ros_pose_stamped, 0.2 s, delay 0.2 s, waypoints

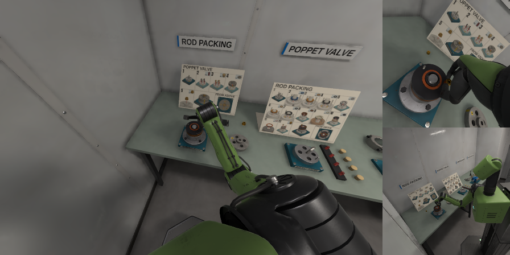R 523 -291 112, 0 0 -100, 85 -52 0, 5, tips 18 32 106, 19 60 108, 6 45 63, -10 43 56. Base. Head -26 49. Camera 121 -35 638, 59 -29 -75, -44 -90 0
pose: {position: {x: 0.5233, y: -0.2909, z: 0.1116}, orientation: {x: 0.872, y: 0.489, z: -0.001, w: 0.001}}
gripper: {position: 0.0053}
thumb: {thumb_x: 0.0183, thumb_y: 0.0320, thumb_z: 0.1065}
index: {index_x: 0.0189, index_y: 0.0600, index_z: 0.1082}
middle: {middle_x: 0.0065, middle_y: 0.0446, middle_z: 0.0632}
ring: {ring_x: -0.0101, ring_y: 0.0429, ring_z: 0.0560}
base: {forward: 0.0000, left: 0.0000, turn_left: 0.000}
head: {pan: -0.451, tilt: 0.849}

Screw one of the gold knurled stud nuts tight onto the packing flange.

pose: {position: {x: 0.5224, y: -0.2899, z: 0.1083}, orientation: {x: 0.872, y: 0.489, z: 0.000, w: 0.000}}
gripper: {position: 0.0000}
thumb: {thumb_x: 0.0170, thumb_y: 0.0340, thumb_z: 0.1054}
index: {index_x: 0.0189, index_y: 0.0550, index_z: 0.1062}
middle: {middle_x: 0.0065, middle_y: 0.0446, middle_z: 0.0642}
ring: {ring_x: -0.0101, ring_y: 0.0429, ring_z: 0.0569}
base: {forward: 0.0002, left: 0.0000, turn_left: -0.001}
